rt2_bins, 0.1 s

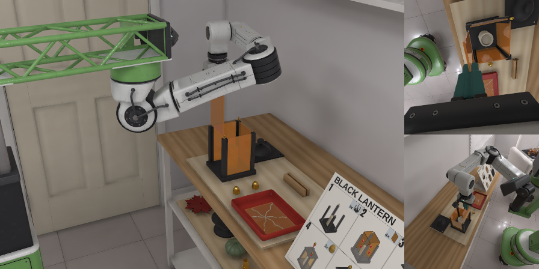R 701 203 349, 0 0 -100, 100 -6 0, 3. Base. Camera -63 -1167 949, 41 80 -44, 89 -46 -1

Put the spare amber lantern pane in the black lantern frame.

0 128 128 126 128 128 128 255 128 128 128
